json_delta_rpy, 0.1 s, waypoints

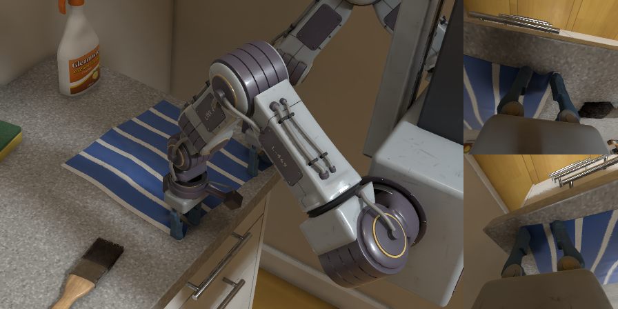R 364 -136 926, 0 0 -100, 10 100 0, 38. L 387 94 926, 0 0 -100, 10 99 0, 32. Base. Camera -118 914 1905, 35 -68 -64, -85 -52 9

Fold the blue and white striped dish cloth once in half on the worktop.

{"right": {"position": {"x": -1.0, "y": 7.8, "z": -3.0}, "rotation": {"roll": -0.1, "pitch": 0.2, "yaw": 0.4}, "grip": 0.35}, "left": {"position": {"x": -2.4, "y": -6.8, "z": -3.0}, "rotation": {"roll": 0.2, "pitch": 0.1, "yaw": 0.4}, "grip": 0.29}, "base": {"forward": 0.2, "left": -0.1, "turn_left": 0.0}}
